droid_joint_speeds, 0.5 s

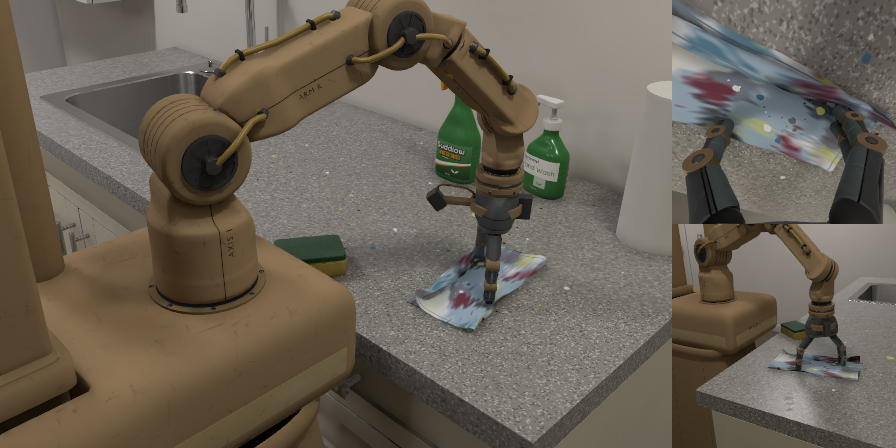R joints 13 60 72 -14 56 -67, 444 -87 14, 2 1 -100, 79 62 2, 97, tips 0 -58 122, 10 53 123, -10 54 123. Torso joints 538. Camera -255 -535 505, 60 65 -46, 73 -68 0

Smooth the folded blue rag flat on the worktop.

[-0.03, 0.04, -0.08, -0.03, 0.06, 0.02, 0.00, 0.000, -0.009, 0.001, 0.000, 0.016, 0.000, 0.000, 0.015, 0.000, 0.000]
